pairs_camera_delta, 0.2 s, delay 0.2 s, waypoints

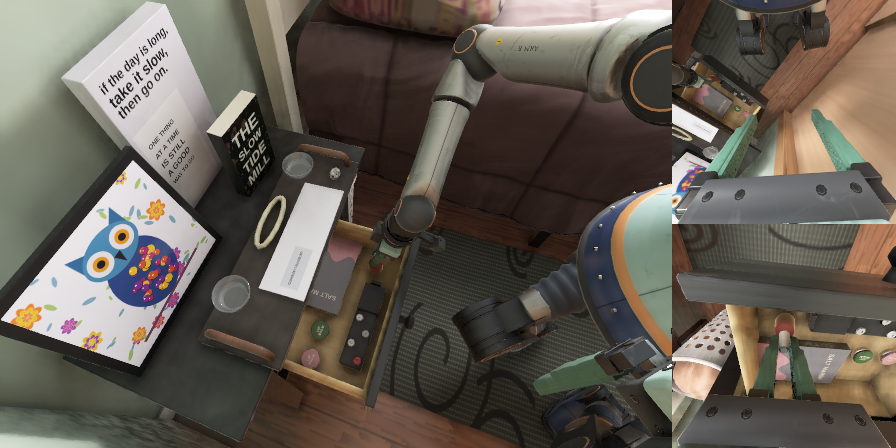R 91 77 815, -20 42 89, -34 82 -46, 14. L 192 164 263, 5 51 86, 42 77 -48, 80. Camera 817, -5 -51 -86

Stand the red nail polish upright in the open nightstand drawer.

R: position x=+1 y=+7 z=+12 rotation rx=-0.2 ry=-0.3 rz=-0.5 grip=-14
